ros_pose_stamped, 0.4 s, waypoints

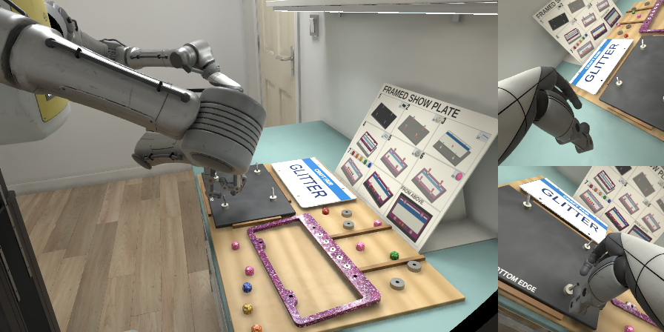R 458 3 57, 1 3 -100, 100 0 1, 10, tips 17 33 122, 18 71 123, 7 47 78, -11 43 70. L 534 344 161, -6 -11 -99, -86 51 0, 14, tips 16 -29 122, 18 -72 123, 7 -47 80, -11 -43 72. Base. Camera 364 -862 500, 17 91 -39, 98 -21 -7
right_pose: {position: {x: 0.4580, y: 0.0030, z: 0.0574}, orientation: {x: -0.706, y: -0.708, z: -0.012, w: 0.006}}
right_gripper: {position: 0.0098}
right_thumb: {thumb_x: 0.0168, thumb_y: 0.0326, thumb_z: 0.1219}
right_index: {index_x: 0.0180, index_y: 0.0707, index_z: 0.1229}
right_middle: {middle_x: 0.0066, middle_y: 0.0466, middle_z: 0.0779}
right_ring: {ring_x: -0.0108, ring_y: 0.0431, ring_z: 0.0700}
left_pose: {position: {x: 0.5336, y: 0.3438, z: 0.1612}, orientation: {x: 0.496, y: -0.866, z: 0.031, w: 0.052}}
left_gripper: {position: 0.0144}
left_thumb: {thumb_x: 0.0162, thumb_y: -0.0291, thumb_z: 0.1221}
left_index: {index_x: 0.0180, index_y: -0.0723, index_z: 0.1233}
left_middle: {middle_x: 0.0065, middle_y: -0.0471, middle_z: 0.0804}
left_ring: {ring_x: -0.0107, ring_y: -0.0431, ring_z: 0.0716}
base: {forward: 0.0000, left: 0.0000, turn_left: 0.000}

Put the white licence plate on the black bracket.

right_pose: {position: {x: 0.5595, y: -0.0238, z: 0.0812}, orientation: {x: -0.706, y: -0.703, z: -0.065, w: 0.051}}
right_gripper: {position: 0.0137}
right_thumb: {thumb_x: 0.0158, thumb_y: 0.0296, thumb_z: 0.1225}
right_index: {index_x: 0.0177, index_y: 0.0722, index_z: 0.1237}
right_middle: {middle_x: 0.0066, middle_y: 0.0466, middle_z: 0.0804}
right_ring: {ring_x: -0.0109, ring_y: 0.0430, ring_z: 0.0717}
left_pose: {position: {x: 0.6347, y: 0.3009, z: 0.1125}, orientation: {x: 0.614, y: -0.780, z: 0.082, w: 0.085}}
left_gripper: {position: 0.0145}
left_thumb: {thumb_x: 0.0160, thumb_y: -0.0289, thumb_z: 0.1222}
left_index: {index_x: 0.0179, index_y: -0.0724, index_z: 0.1233}
left_middle: {middle_x: 0.0065, middle_y: -0.0471, middle_z: 0.0810}
left_ring: {ring_x: -0.0107, ring_y: -0.0431, ring_z: 0.0717}
base: {forward: -0.0001, left: 0.0000, turn_left: 0.000}
